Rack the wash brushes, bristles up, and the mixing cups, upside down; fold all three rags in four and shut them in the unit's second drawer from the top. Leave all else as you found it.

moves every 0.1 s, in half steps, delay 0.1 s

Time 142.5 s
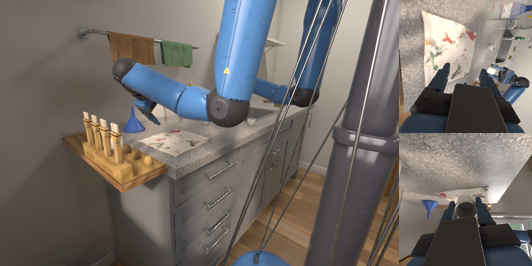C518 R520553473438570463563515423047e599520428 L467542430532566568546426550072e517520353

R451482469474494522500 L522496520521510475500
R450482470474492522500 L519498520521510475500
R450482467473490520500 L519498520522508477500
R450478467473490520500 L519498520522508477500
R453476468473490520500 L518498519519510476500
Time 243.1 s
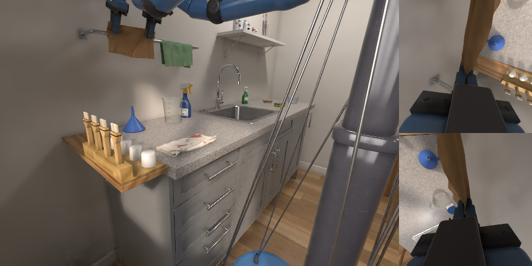C518 R434460516467590530434456560008e518443467 L405460483467590529566544440007e468450415

R504482496503500503500 L506486497503500503500
R509472492504498504500 L509474492504500504500
R512468489504498504500 L512470486504500504500
R513468488504500504500 L513468488504498504500
R515470486505500506500 L515472486504498504500
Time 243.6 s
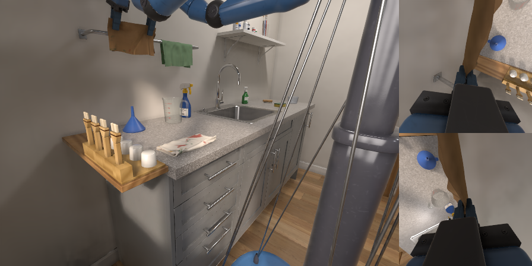C518 R436456514464588532435452559008e518446466 L406456482465588531565547441007e469452415

R515474486505500506500 L515476486505500506500
R516480485507500507500 L517482484507500507500
R519488479508500509500 L520488481510500510500
R523494475510500510500 L525494477510500510500
R528498474511500512500 L528498474510500510500
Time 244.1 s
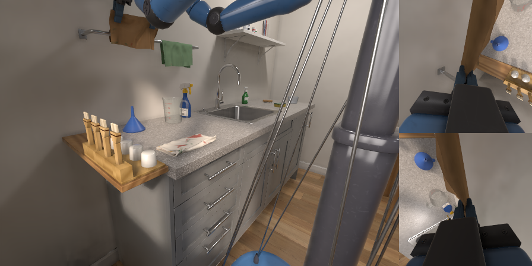C518 R440450510458583537438444556008e519454463 L411450478458583537562556445007e471459414

R529504475510500510500 L529502475510500510500
R527510480508500509500 L529510478508500509500
R523522481505500506500 L526522481507500507500
R519534482504500504500 L520534484504500504500
R517542484 L516542485
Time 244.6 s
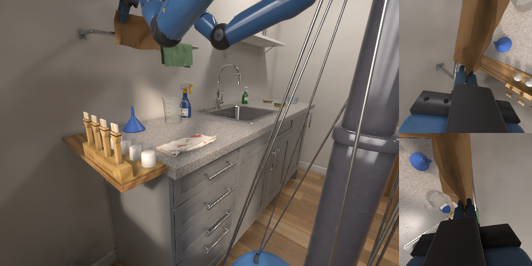C518 R448453503451575544444434550008e525472458 L419453471451575544556566450007e477476409

R517548486 L516546485
R517548486 L515548483
R516548485 L516548482
R515550483 L517548484
R513552485 L516548485
